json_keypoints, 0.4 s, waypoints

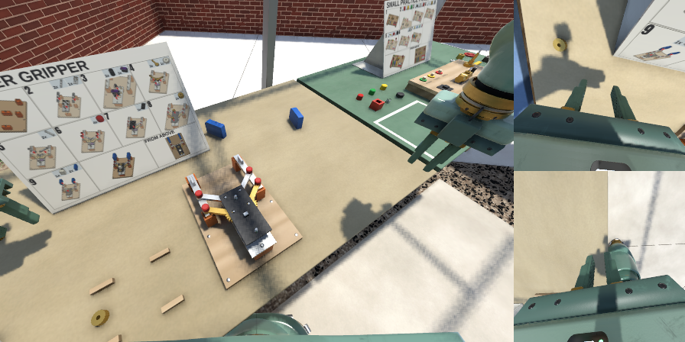R 423 -340 151, 0 0 -100, -76 -65 0, 19. L 344 489 66, 0 -1 -100, 50 -87 1, 45. Base. Camera 184 -2 429, 62 -1 -78, -2 -100 0
{"right": {"points": [423.0, -340.4, 271.3, 437.9, -327.6, 151.3, 408.3, -352.8, 151.2]}, "left": {"points": [344.6, 490.1, 186.3, 360.6, 460.6, 66.6, 328.3, 516.5, 66.0]}, "base": [0.0, 0.0, 0.000]}

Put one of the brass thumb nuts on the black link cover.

{"right": {"points": [423.6, -339.9, 271.0, 438.0, -327.7, 150.9, 408.4, -352.9, 151.1]}, "left": {"points": [343.1, 574.4, 169.7, 357.9, 548.4, 49.6, 327.4, 600.7, 49.8]}, "base": [0.3, 0.0, -0.001]}
